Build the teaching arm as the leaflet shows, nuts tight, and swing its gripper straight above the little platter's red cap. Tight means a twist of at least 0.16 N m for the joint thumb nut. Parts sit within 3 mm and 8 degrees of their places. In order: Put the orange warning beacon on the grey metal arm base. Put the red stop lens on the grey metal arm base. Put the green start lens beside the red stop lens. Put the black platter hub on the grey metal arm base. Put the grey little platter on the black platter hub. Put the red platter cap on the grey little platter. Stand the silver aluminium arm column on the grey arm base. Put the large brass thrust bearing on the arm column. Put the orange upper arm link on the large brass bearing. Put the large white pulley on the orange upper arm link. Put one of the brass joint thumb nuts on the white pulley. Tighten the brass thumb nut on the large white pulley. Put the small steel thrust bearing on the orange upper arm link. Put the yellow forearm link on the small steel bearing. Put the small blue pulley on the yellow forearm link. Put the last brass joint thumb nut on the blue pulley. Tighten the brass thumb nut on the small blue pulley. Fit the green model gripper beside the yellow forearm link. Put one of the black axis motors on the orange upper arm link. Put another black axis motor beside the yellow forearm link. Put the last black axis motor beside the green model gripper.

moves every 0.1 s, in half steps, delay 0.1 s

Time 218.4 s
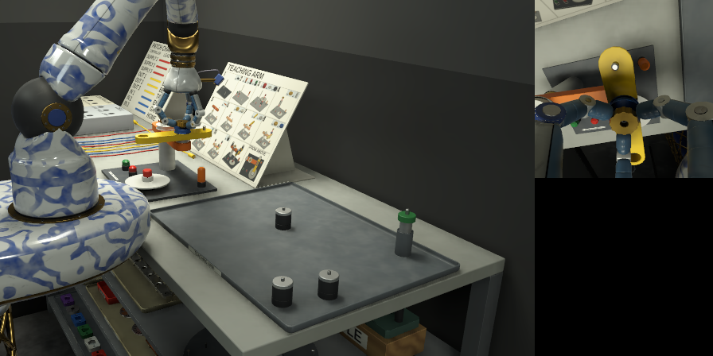C519 R449583595497600501482501402029t500479633i519511633m480511633e453487520

Rt500504495i492496493m509495492
Rt500506496i491495494m510495493
Rt500506497i492496496m510495495
R500498500500508500500t500506498
R500498500499548502500i493496497m509495496
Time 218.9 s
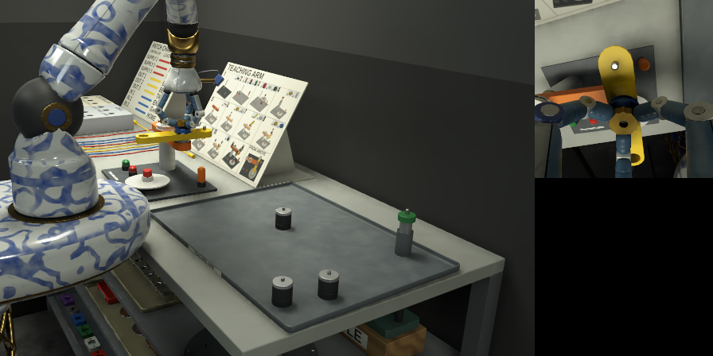C519 R449584595497600501482501402027t500478631i518510630m481511631e453488520

R500498500499590502500
R500498500497608501500i491496496m510494495
R500498500496612503500t500507496i489495494m511493493
R500498500496616503500t500508496i488495493m512492492
R500498500497614501500t500509496i487494493m513492492
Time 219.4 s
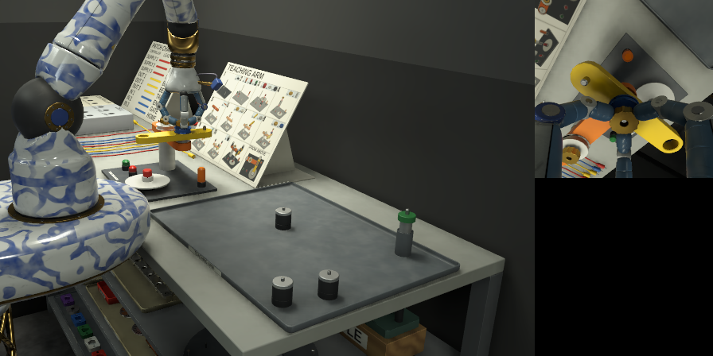C519 R449584595497600501425499434027t500479631i519510631m481511632e447485521

R500498500497612501500
R500498500496614503500
R500498500496616503500
R500498500496614503500
R498498499496614503500
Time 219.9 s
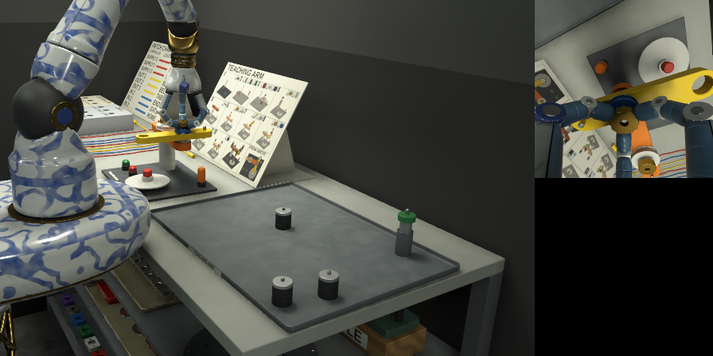C519 R450584595497600502410497544026t500479632i519510631m481511632e440482523

R500498500497614501500
R500500500497612501500
R500498500496614503500
R500498500496614503500
R500498500497614501500
